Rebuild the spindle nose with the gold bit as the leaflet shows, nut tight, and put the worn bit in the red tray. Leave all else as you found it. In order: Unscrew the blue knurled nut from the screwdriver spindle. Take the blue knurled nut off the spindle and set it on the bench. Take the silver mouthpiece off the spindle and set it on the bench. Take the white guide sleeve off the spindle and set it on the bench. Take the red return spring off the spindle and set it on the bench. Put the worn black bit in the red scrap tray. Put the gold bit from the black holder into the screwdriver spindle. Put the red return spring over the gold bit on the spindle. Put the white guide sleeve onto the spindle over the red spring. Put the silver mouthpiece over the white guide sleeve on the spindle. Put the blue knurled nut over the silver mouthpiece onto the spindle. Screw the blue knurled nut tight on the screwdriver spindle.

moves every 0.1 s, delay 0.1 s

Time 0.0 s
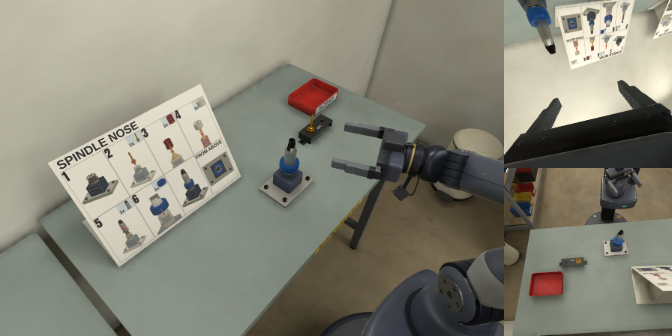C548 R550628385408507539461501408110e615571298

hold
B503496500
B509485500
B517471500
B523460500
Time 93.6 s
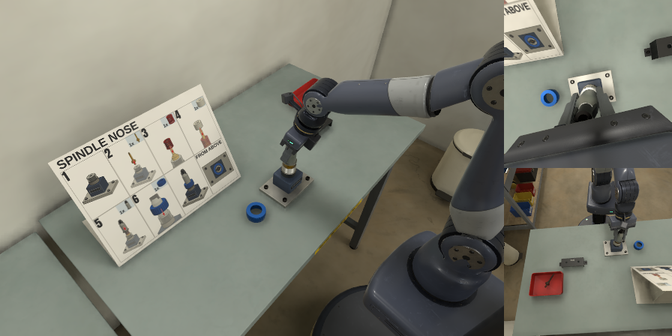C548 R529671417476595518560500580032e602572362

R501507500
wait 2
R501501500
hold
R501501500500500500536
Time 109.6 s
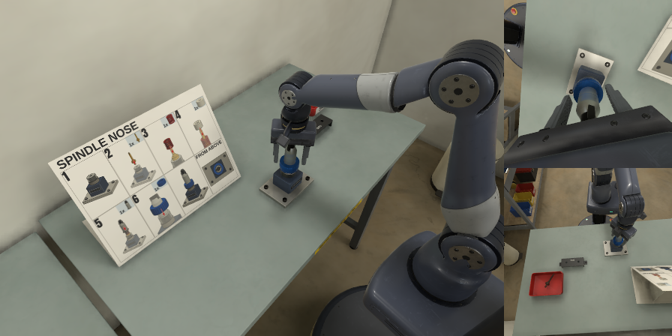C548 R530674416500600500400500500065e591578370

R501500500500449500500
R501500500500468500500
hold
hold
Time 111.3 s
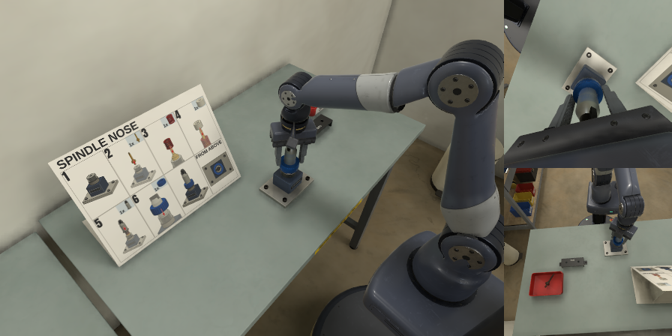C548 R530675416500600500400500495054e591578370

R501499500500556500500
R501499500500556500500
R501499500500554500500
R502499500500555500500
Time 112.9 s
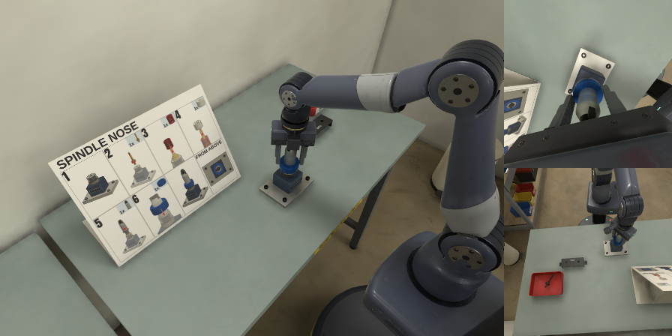C548 R530675416500600500599500485054e591578370

R501499500500555500500
R501499500500556500500
R501499500500556500500
R501499500500555500500
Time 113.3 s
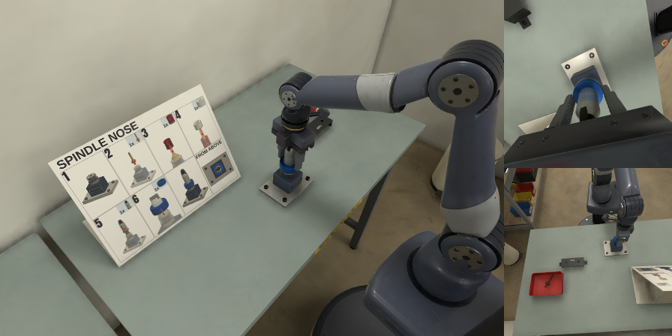C548 R530675415500600500556500417054e591578370

R501499500500555500500
R501499500500555500500
R501499500500543500500
R501499500500521500500
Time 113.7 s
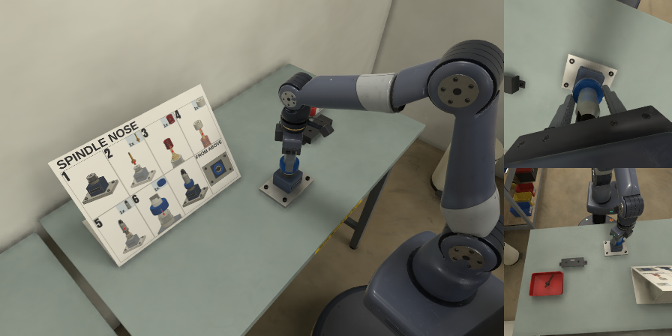C548 R530675415500600500476500403054e591578370

hold
hold
R501499500500500500514
R501499500500500500511
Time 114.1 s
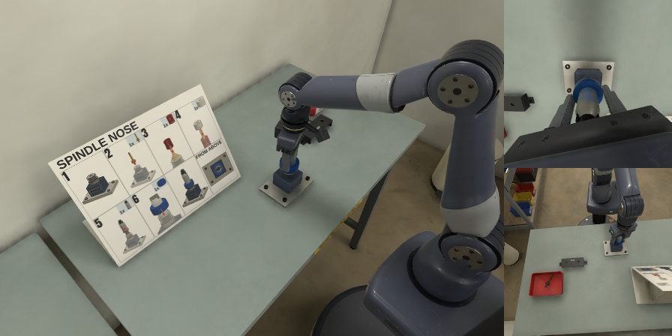C548 R530675415500600500459500409054e591578370

hold
hold
R501499500500496500500
R501499500500477500500
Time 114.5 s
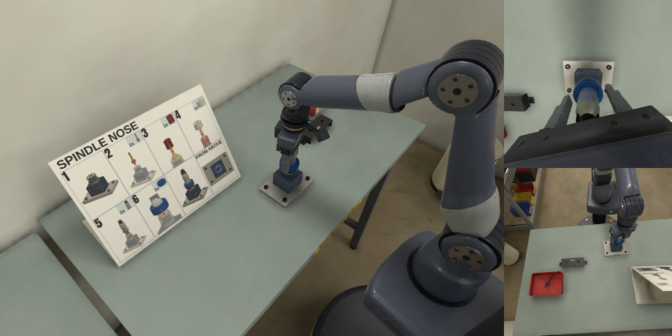C548 R530675416500600500459500409065e591578370

R501499500500456500500
R501499500500447500500
R501499500500446500500
R501499500499445500500
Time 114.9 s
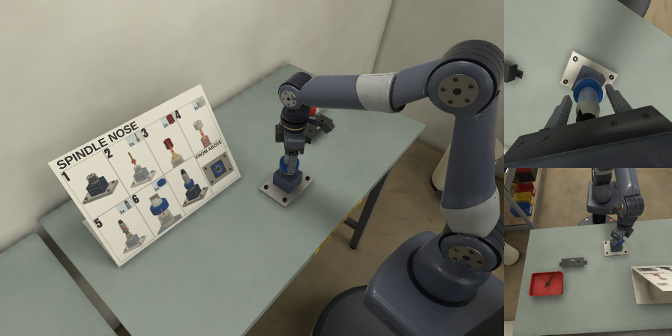C548 R530675416501600500512500401065e591578370

R501499500499444500500
R501499500500444500500
R501499499500445501500
R501499499500445500500
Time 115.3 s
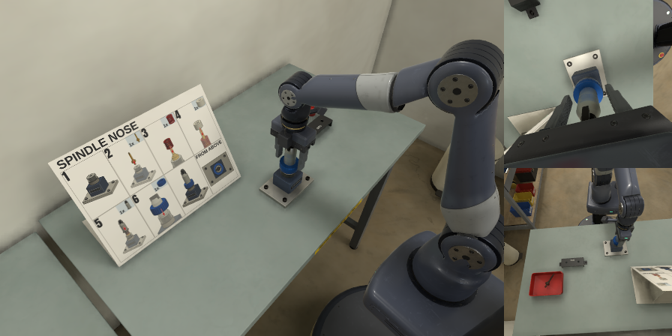C548 R530674416501600500575500434065e591578370

R501500500500445500500
R501500500500444500500
R501500500500445500500
R501499500500446500500
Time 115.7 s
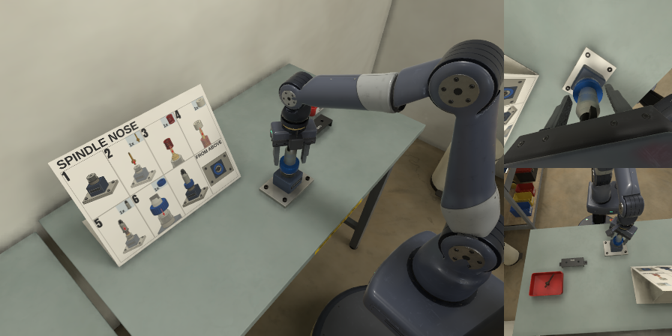C548 R531674416500600500597500522065e591578370

R501499500500445500500
R501499500500445500500
R501500500500444500500
R501500500500445500500
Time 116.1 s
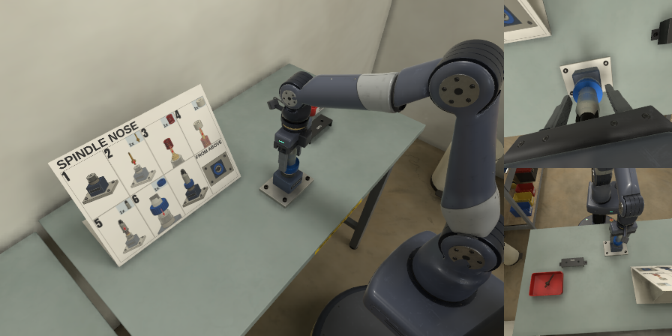C548 R531674416500600500550500587065e591578370

R501499500500445500500
R501499500500444500500
R501499500500444500500
R501500500500444500500
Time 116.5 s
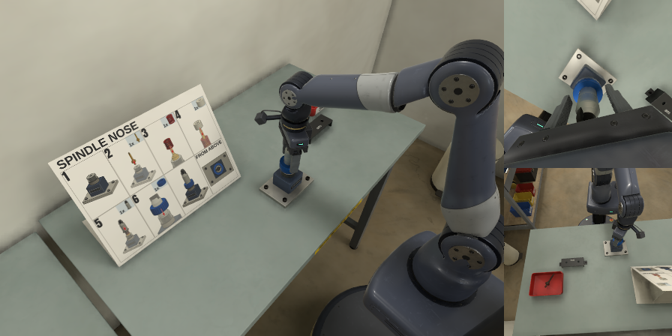C548 R530674416500600500470500595065e591578370

R501500500500446500500
R501499500500445500500
R501499500500445500500
R501500500500444500500
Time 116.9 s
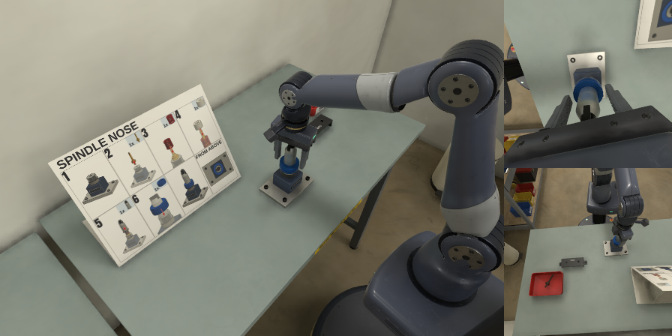C548 R530674416500600499409500541065e591578370

R501500500500444500500
R501500500500445501500
R501500499500449501500
R501500499500469500500
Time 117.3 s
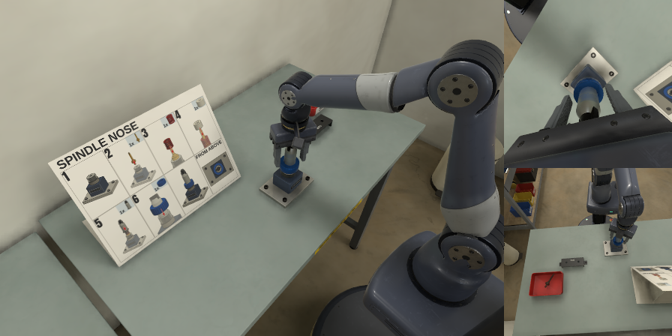C548 R530675416500600500408500460065e591578370

R501500500500489500500
hold
R501499500500500500500
R501499500500500500476
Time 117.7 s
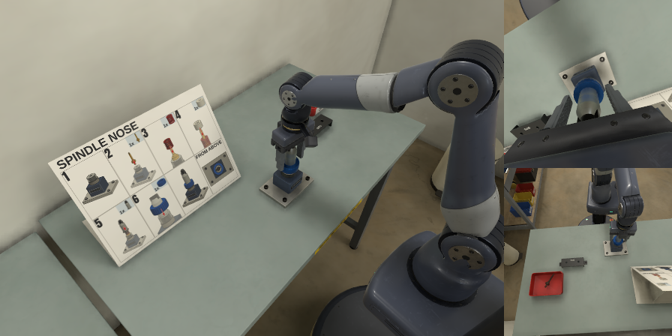C548 R530675416500600500423500436065e591578370

hold
hold
hold
hold
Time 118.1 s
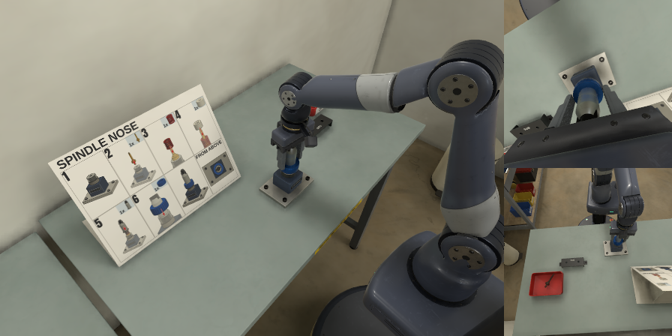C548 R530675416500600500423500436055e591578370

hold
R501499500500504500500
R501500500500523500500
R501500500500544500500
R502500501500553500500
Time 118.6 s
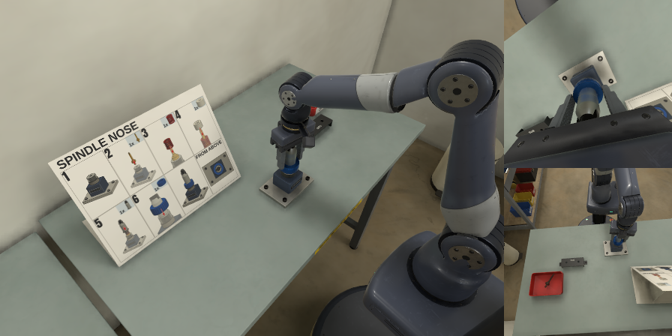C548 R530675416500600500414500448054e591578370

R502500501500555500500
R502500501500555500500
R502500501500555500500
R502500501500555500500
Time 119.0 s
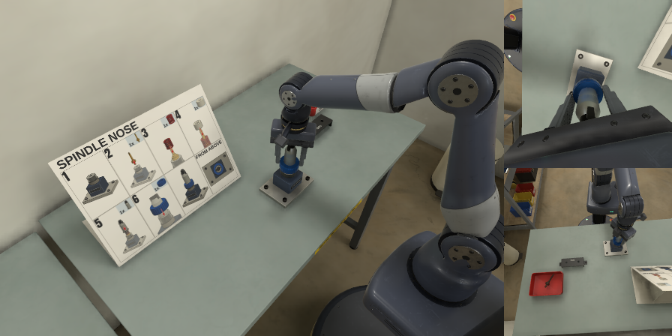C548 R530675416500600499404500526054e591578370

R502500501500555499500
R502500501500555499500
R502500500500554500500
R502500500500554500500
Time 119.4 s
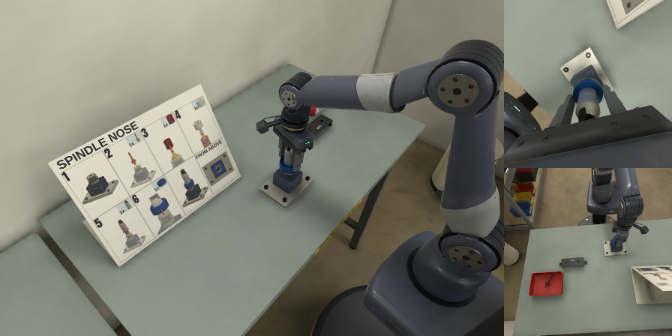C548 R530675416500600500455500589054e591578370

R502500500500556499500
R502500500500556499500
R502500500500555500500
R502500500500556500500
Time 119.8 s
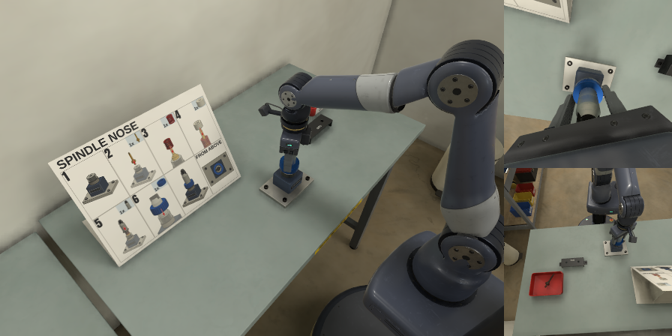C548 R530675416500600500525500597054e591578370

R502500500500556500500
R502500500500555500500
R502499500500556500500
R502499500500555500500
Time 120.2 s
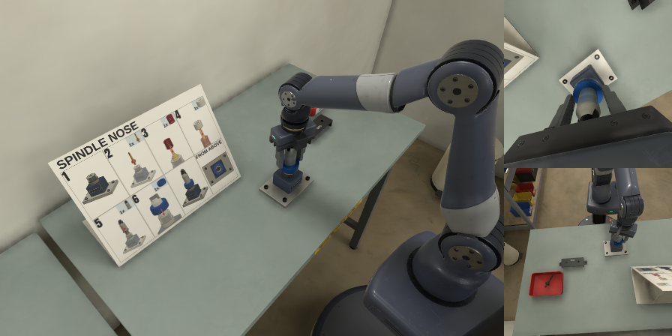C548 R530675416500600500593500537054e591578370

R502499500500556500500
R501499500500555500500
R501499500500555500500
R501500500500555500500
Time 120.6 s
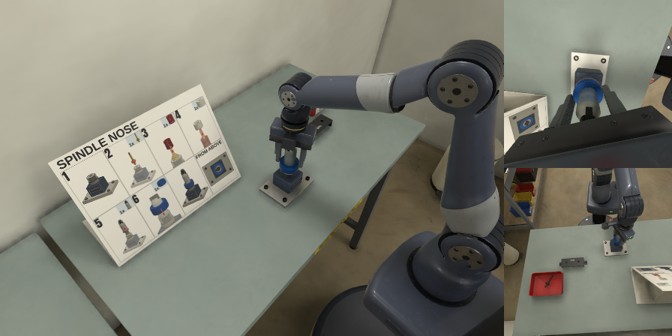C548 R530675416500600500590500456054e591578370

R501500500500555500500
R501500500500555500500
R501500500500555500500
R501500500500556500500
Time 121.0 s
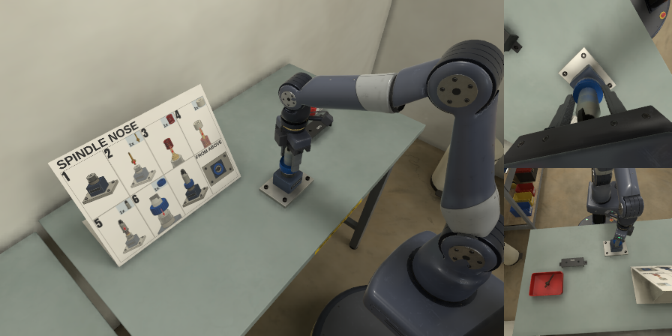C548 R530675415500600500528500404054e590578370

R501500500500551500500
R501500500500532500500
R501500500500512500500
hold
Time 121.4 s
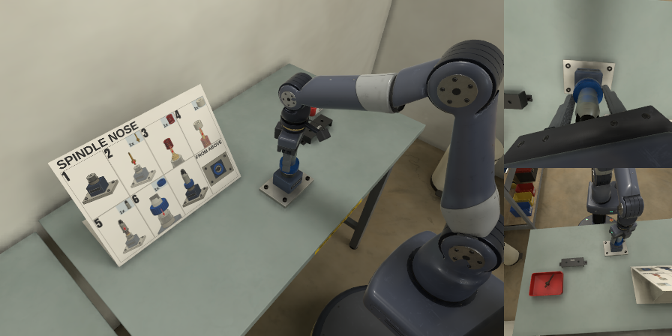C548 R530675415500600500461500408054e590578370

hold
R501500500500500500514
R501500500500500500511
hold
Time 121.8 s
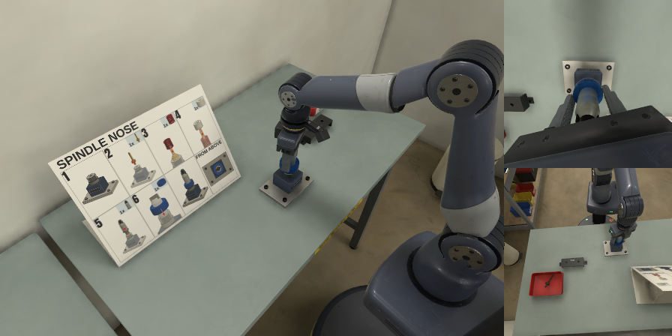C548 R530675415500600500459500409056e590578370

hold
R501500500500496500500
R501499500500477500500
R501499500500457500500
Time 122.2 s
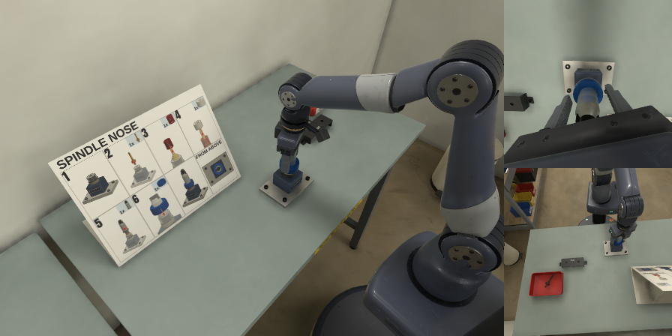C548 R530675416501600500461500408065e590578370

R501498500500448501500
R501498500500445501500
R501499500500446500500
R501500500500445500500
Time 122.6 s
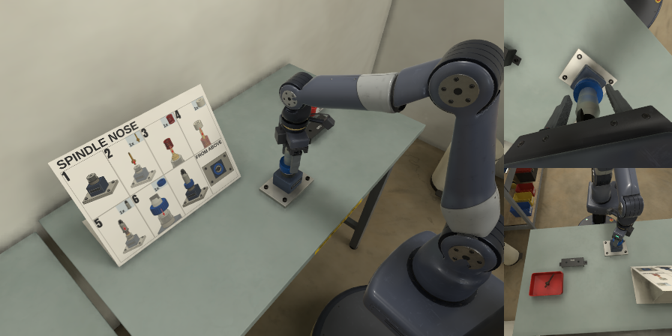C548 R530675415500600500532500405065e591578370

R501500500500445500500
R501499500500446500500
R501500500500445500500
R501501500500450500500
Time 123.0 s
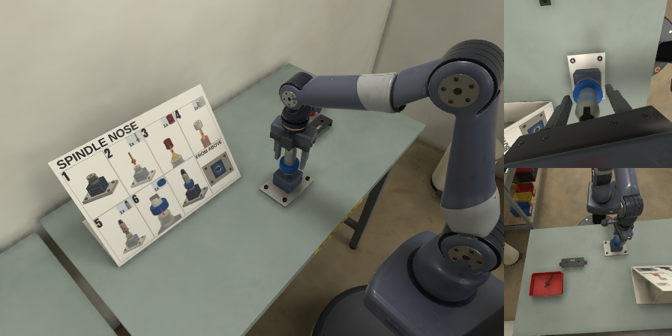C548 R531675416500600500591500459065e591578370

R501501500500469500500
R501500500500488500500
hold
hold
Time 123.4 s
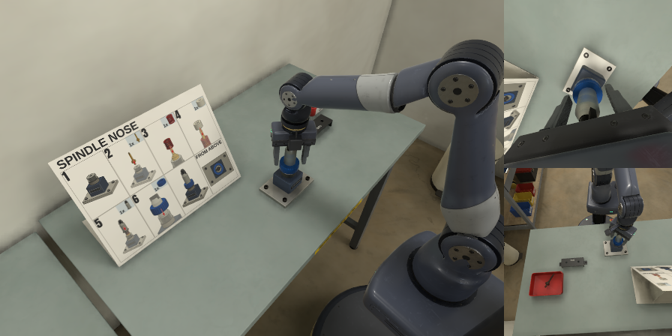C548 R531675416500600500600500506065e591578370

R501500500500501500476
hold
R501500499500500500500
hold
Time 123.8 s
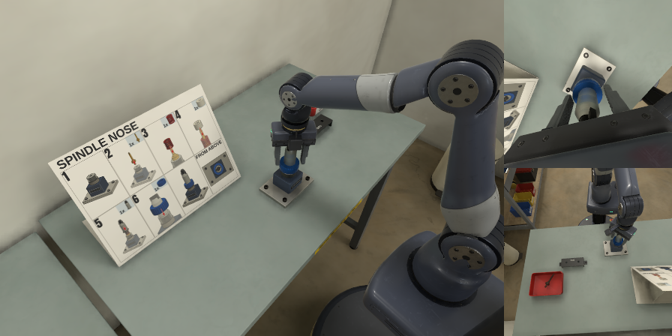C548 R531675416500600500600500506056e591578370

hold
hold
R502500500500504500500
R502500500500523500500
R502500500500543500500
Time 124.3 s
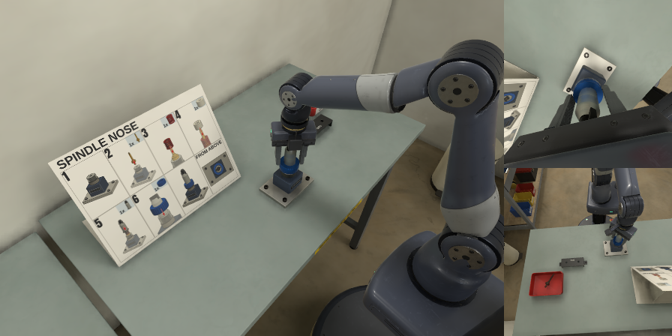C548 R531675416500600500600500505054e591578370

R502500500500553500500
R502500500500555500500
R501500500500555500500
R501500500500554500500
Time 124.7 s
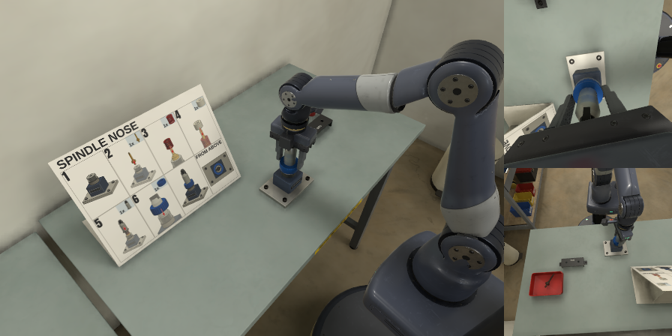C548 R530675416500600500578500437054e591578370

R501500500500554500500
R501500500500556500500
R501500500500556500500
R501501500500553500500
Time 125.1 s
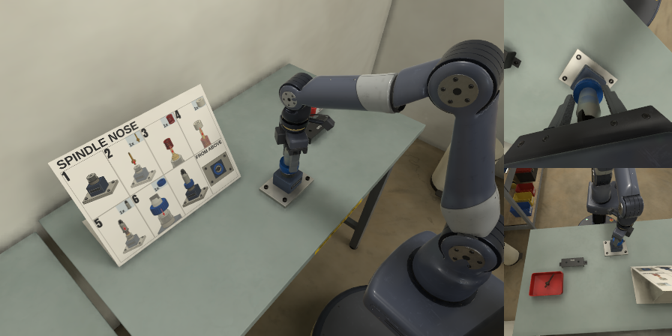C548 R530675415500600500508500400055e591578370

R501501500500534500500
R501501500500514500500
hold
hold
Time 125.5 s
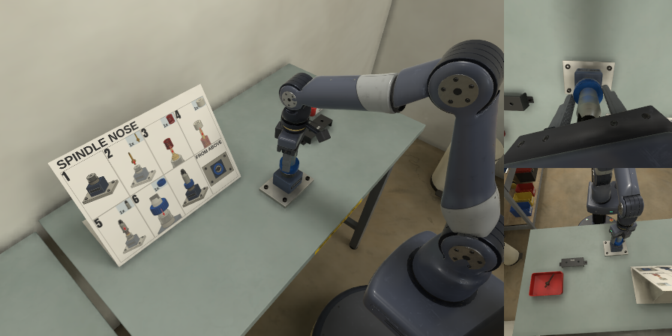C548 R530675415500600500460500408054e591578370

R501501500500500500514
R501501500500500500511
hold
hold
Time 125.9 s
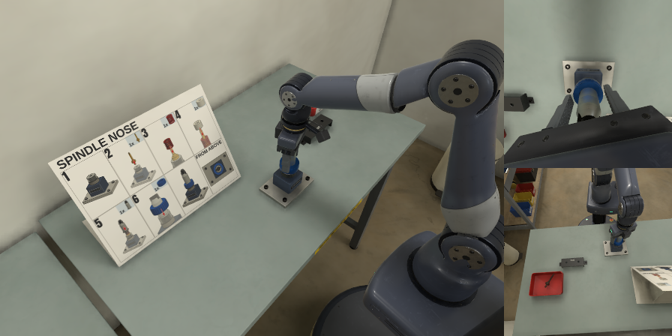C548 R530675415500600500459500409064e591578370

R501500500500496500500
R501500500500477500500
R501499500500456500500
R501499500500447500500
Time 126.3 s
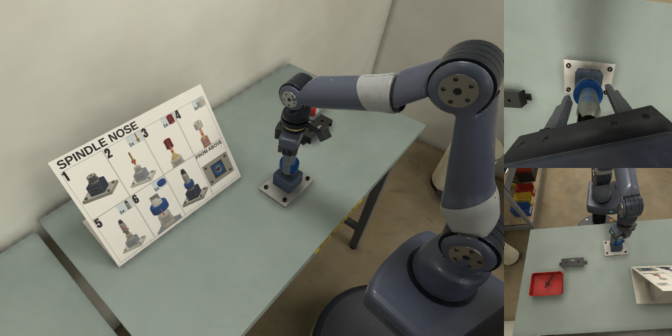C548 R530675415500600500473500404065e591578370

R500499500500445500500
R500499500500445500500
R501499500500445500500
R501499500500446500500
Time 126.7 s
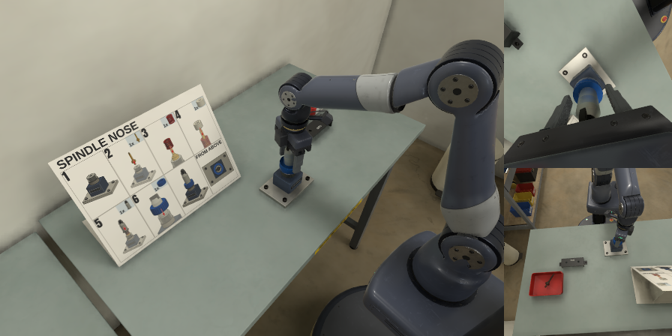C548 R530675415500600500551500414065e591578370

R501500500500449500500
R501500500500468500500
R501500500499488500500
hold
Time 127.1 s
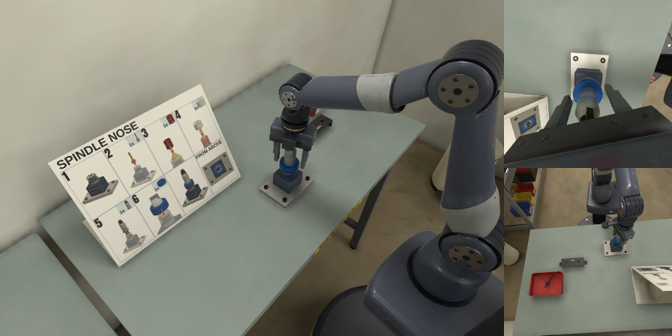C548 R531675415500600501594500466065e591578370

hold
R501499500500500500476
hold
hold
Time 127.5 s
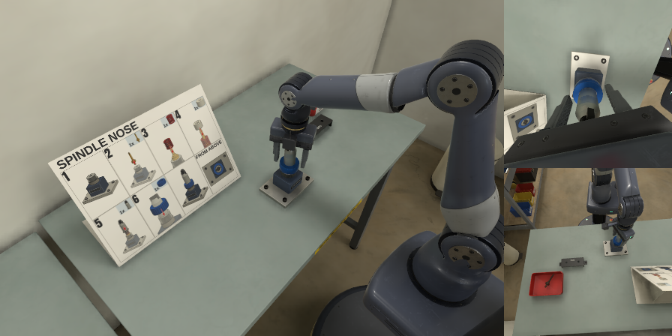C548 R531675416500600500595500468064e590578370

R501500499
hold
hold
R501500499500504500500
R501500499500524500500
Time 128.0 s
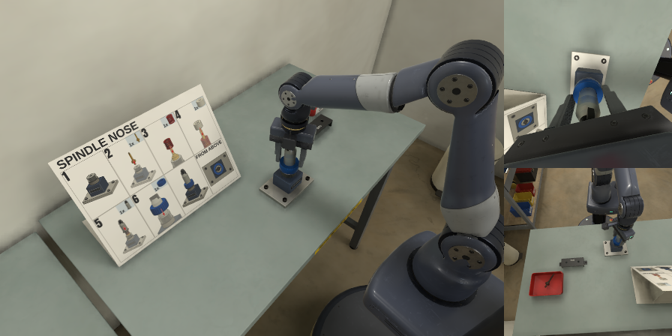C548 R531675416500600500595500468054e590578370

R501500500500545500500
R502500501500554500500
R502500500500556500500
R501500500500558500500
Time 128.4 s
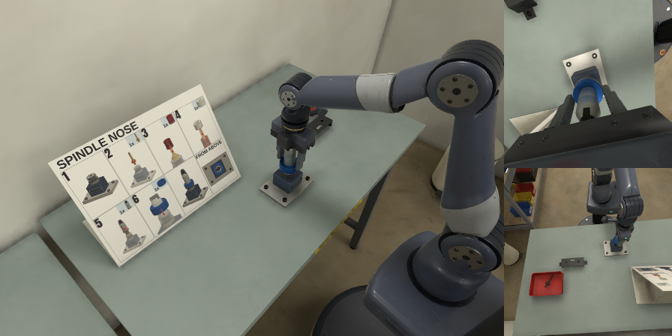C548 R530675415500600500566500425055e591578370

R501500500500557500500
R501500500500557499500
R501500500500554499500
R501500500500534500500
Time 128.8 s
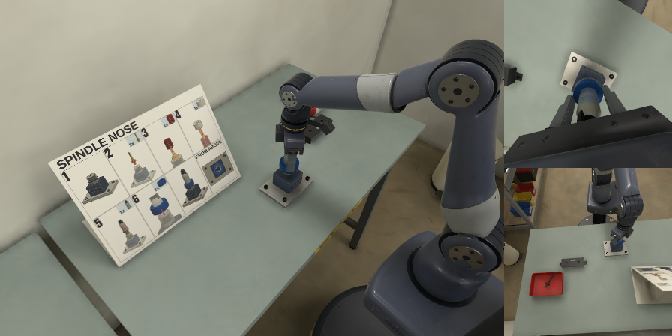C548 R530675415500600500488500401054e591578370

R501500500500514500500
hold
hold
R501500500500501500522
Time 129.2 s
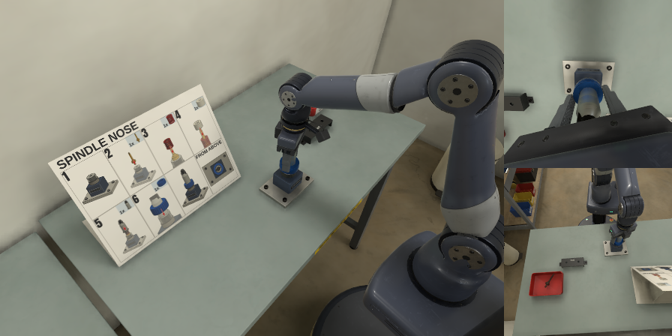C548 R530675415500600500460500408054e591578370

hold
hold
hold
hold
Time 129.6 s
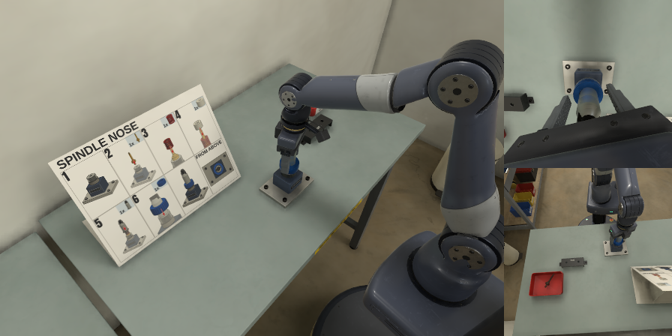C548 R530675415500600500459500409074e591578370

hold
R501499500
R501489500
R500476500
R501461500
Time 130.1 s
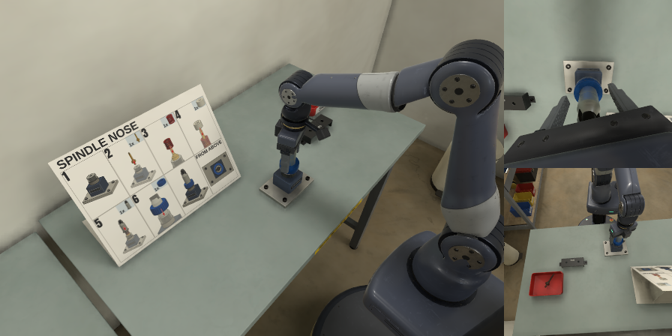C548 R530672416500600500459500409076e591577370

R502451500501500501500
R504447499504500506500
R507451495507500511500
R517460487510500513500
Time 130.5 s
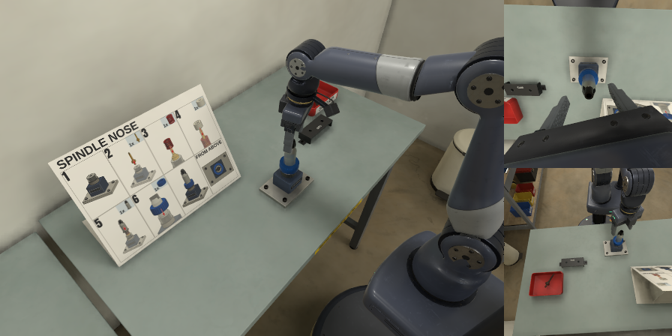C548 R531651415494600504459502409076e598574364

R526472480510500513500
R526484480507500510500
R521491485505500507500
R512496492
